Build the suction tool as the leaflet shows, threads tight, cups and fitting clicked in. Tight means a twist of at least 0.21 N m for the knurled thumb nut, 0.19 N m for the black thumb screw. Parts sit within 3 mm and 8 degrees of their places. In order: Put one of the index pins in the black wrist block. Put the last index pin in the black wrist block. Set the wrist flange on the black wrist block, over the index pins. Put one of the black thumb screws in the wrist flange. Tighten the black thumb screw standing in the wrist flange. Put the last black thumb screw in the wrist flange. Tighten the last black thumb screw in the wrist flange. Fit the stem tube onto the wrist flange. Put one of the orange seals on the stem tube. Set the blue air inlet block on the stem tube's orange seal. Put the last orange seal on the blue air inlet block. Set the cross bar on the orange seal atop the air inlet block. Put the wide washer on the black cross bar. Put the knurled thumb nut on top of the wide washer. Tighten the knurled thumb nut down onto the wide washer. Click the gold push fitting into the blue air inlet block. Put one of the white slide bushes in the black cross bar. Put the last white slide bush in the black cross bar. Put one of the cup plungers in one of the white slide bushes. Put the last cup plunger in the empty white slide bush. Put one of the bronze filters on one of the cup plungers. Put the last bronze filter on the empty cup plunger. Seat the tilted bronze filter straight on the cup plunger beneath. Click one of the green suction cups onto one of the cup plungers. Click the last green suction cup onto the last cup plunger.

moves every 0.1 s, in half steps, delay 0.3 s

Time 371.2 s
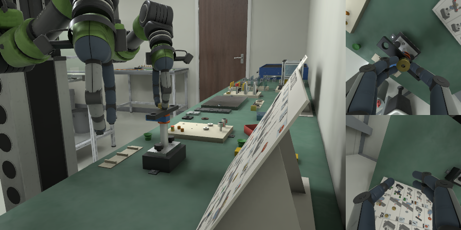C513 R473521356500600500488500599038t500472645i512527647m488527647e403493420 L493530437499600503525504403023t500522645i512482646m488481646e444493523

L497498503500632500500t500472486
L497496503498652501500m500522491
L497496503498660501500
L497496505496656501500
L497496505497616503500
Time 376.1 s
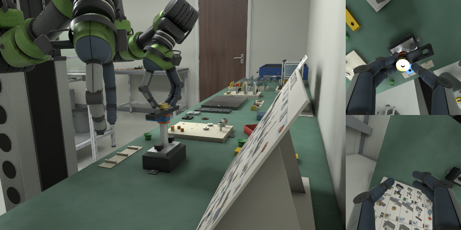C513 R473521356500600500488500599038t500472645i512527647m488527647e403493420 L493530437503600502414504449035t500527644i512473646m488476645e454492511

L501500502500442500500
L501500502500420500500
L499500503498410501500
L499500503498406501500
L499500503497404499500
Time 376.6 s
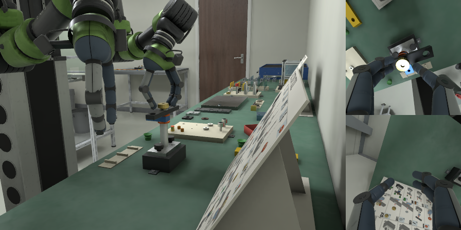C513 R473521356500600500488500599038t500472645i512527647m488527647e403493420 L493530437503600503421504439039t500529645i512472646m488472647e453493512

L501498502499404498500
L501498502499404498500
L501498502499406498500
L501498502497410499500
L500492500497434499500
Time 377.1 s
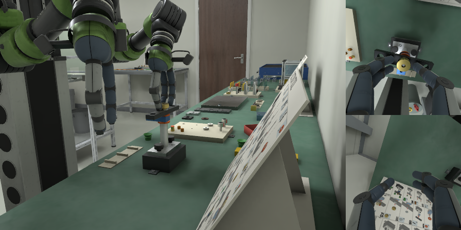C513 R473521356500600500488500599038t500472645i512527647m488527647e403493420 L493530437501600504473504404039t500529645i512472646m488472647e447493519

L498484501
L498474501
L498470501
L498474501
hold
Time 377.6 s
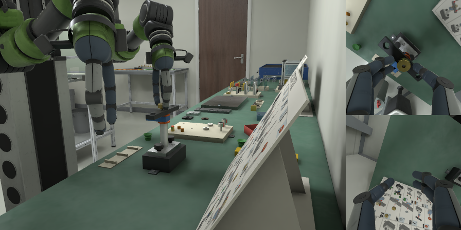C513 R473521356500600500488500599038t500472645i512527647m488527647e403493420 L493529437499600503525503403039t500529645i512472646m488472647e444493523

hold
hold
hold
hold
hold
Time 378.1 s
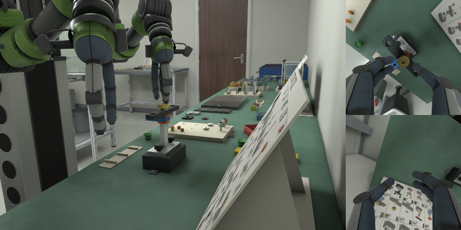C513 R473521356500600500488500599038t500472645i512527647m488527647e403493420 L493525437499600503527503404039t500529645i512472646m488472647e445493522

L498510501t500499500i500501500m500502500
L496522499500498500500t500494499i500504500m500505499
L496528499t500498500i500501500m500502500
L496526501t500492498i500506499m500506499
L499516503500500500500t500495501i500506501m500506501
L501508502t500496500i500503500m500502500
L501504502500502500500t500489497i500509498m500509498
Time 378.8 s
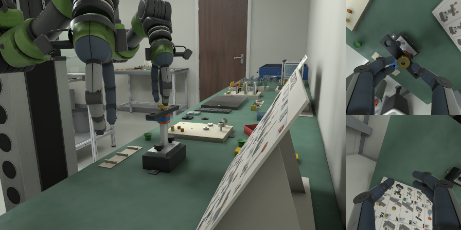C513 R473521356500600500488500599038t500472645i512527647m488527647e403493420 L493527437499600503527503404033t500525645i512475646m488475646e444493523

L501502502500510500500t500478489i500517493m500517493
L499502503500548500500t500475487i500519492m500519492
L499500503500594500500t500475487i500520492m500519492
L499498503500632500500t500475487i500521491m500519492
L499498504498652501500
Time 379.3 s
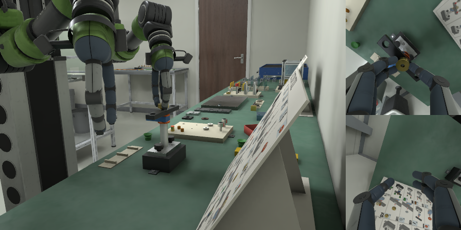C513 R473521356500600500488500599038t500472645i512527647m488527647e403493420 L493530437499600503526504404021t500519644i512481646m488482645e444493523

L501498504498660501500m500517493
L501498504497654503500
L506496500496616501500t500476488i500523491m500512495
Li500525490m500508496
Lt500475487i500526490m500511495
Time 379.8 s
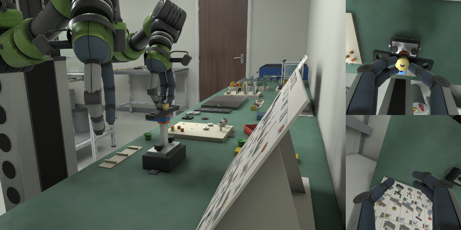C513 R472521356500600500488500599038t500472645i512527647m488527647e403493420 L492530437502600505450505413017t500517642i512480645m488487644e449493517

hold
hold
L510496491m500505498
L510496491498502501500t500481491i500520493m500504498
Lt500493498i500507499m500501500
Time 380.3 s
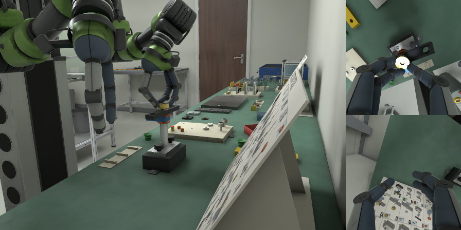C513 R472520357500600500488500599038t500472645i512527647m488527647e403493420 L492530438503600502415504447011t500516642i512478646m488497640e453492512

Lt500501500i500499500m500499500
Lt500502500i500498500m500497500
Lt500503500i500497500m500496501
Lt500503500i500496500m500494501
Lt500508501i500495500m500478505
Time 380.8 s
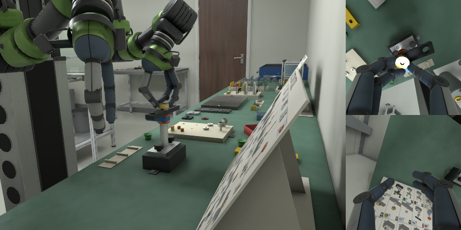C513 R472520357500600500488500599038t500472645i512527647m488527647e403493420 L492530438502600503414504449012t500517643i512477646m488498640e453492511

Lt500509502i500497500m500471507
Lt500506502i500499500m500465507
Lt500503502m500462508
L512502492497496499500m500461507
L510504497500472500500m500482503
L503500501500442500500t500501500m500506500
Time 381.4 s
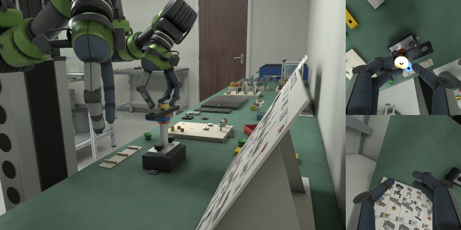C513 R472520357500600500488500599038t500472645i512527647m488527647e403493420 L491530438502600503414503449029t500527644i512472646m488490640e453492511

L497496503499420498500m500514499
L495496504499410498500m500513499
L496496501499406498500
L500498500498404501500
L501498497497404499500
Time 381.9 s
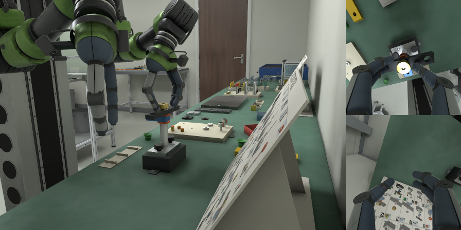C513 R473521356500600500488500599038t500472645i512527647m488527647e403493420 L494530436502600503429504430043t500529645i512472646m488465647e452493513

L502500499497404499500
L500498500499406498500
L498498501499410498500
L496490501497434499500
L496484501
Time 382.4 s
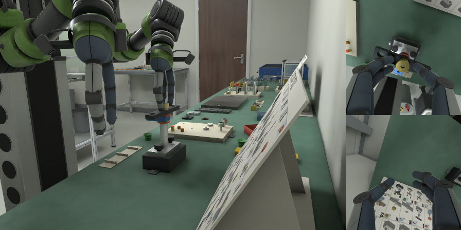C513 R473521356500600500488500599038t500472645i512527647m488527647e403493420 L494530436500600504486504401040t500529645i512472646m488472646e447493520

L497472503
L499468503
L499472503
hold
hold
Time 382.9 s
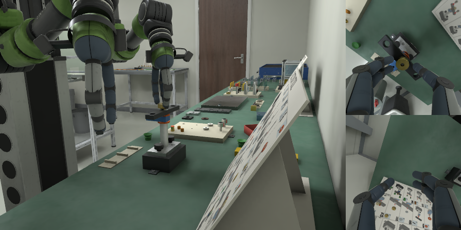C513 R472521356500600500488500599038t500472645i512527647m488527647e403493420 L493528437499600503527503404040t500529645i512472646m488472646e445493522

hold
hold
hold
hold
L498474501
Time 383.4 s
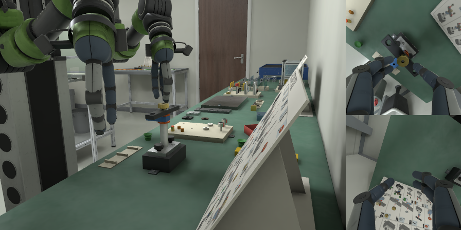C513 R473521356500600500488500599038t500472645i512527647m488527647e403493420 L493524437499600503527503404040t500529645i512472646m488472646e445493522

L499452504500498500500t500496500i500503500m500504500
L500438525500496500500i500504500
L500448552502492499500t500496500m500504500
L503486581502486499500t500496500i500504500m500504500
L503530604502478499500t500499500i500501500m500501500
L508564617504470499500t500493498i500505499m500505499
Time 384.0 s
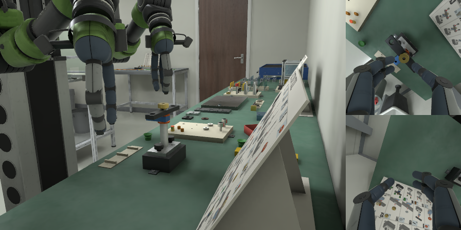C513 R473521356500600500488500599038t500472645i512527647m488527647e403493420 L494518438499600503528503404034t500526645i512475646m488475646e446493521

L508582623504464499500t500498500i500502500m500502500
L506586626504460499500t500494498i500504499m500505499
L504586625503458497500t500487495i500510497m500511497
L504586625505458496500t500499500i500501500m500501500
L504588625506458498500t500506503i500497502m500497502
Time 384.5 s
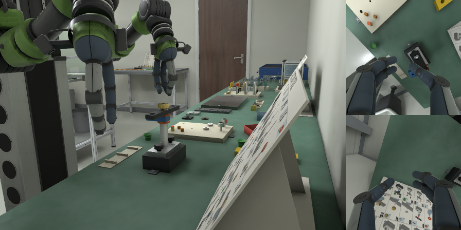C513 R473521356500600500488500599038t500472645i512527647m488527647e403493420 L495524456499600504542504409024t500521644i512479646m488479646e435492533

L506588624506460498500m500494502
L506586624504462499500t500505502i500497501
L505582614504468499500
L502576600503474497500
L502566573503482497500
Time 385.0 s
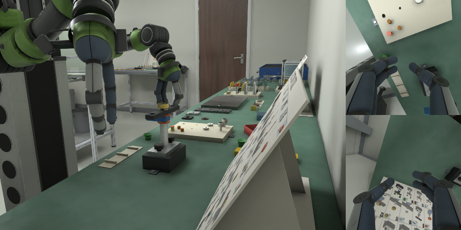C513 R473521356500600500488500599038t500472645i512527647m488527647e403493420 L497543483497600507568507427024t500521645i512479647m488480646e418487543

L499556551501488497500
L500538527502494499500
hold
hold
hold
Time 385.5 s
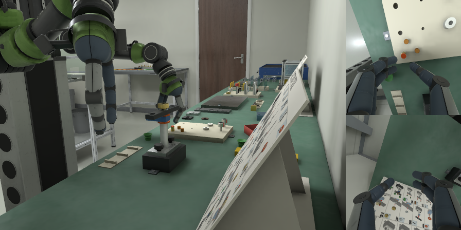C513 R473521356500600500488500599038t500472645i512527647m488527647e403493420 L497557499497600507578507438026t500522646i512479646m488479646e407484538

hold
L500514500
L500528500
L500534500
L500532500499502498500
hold
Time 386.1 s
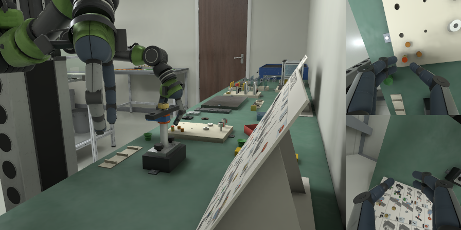C513 R473521356500600500488500599038t500472645i512527647m488527647e403493420 L497559500497600508579507439026t500522646i512479646m488479646e406484537

L498512501
hold
Lt500495500i500504500m500504500
hold
Lt500495500i500505500m500505500
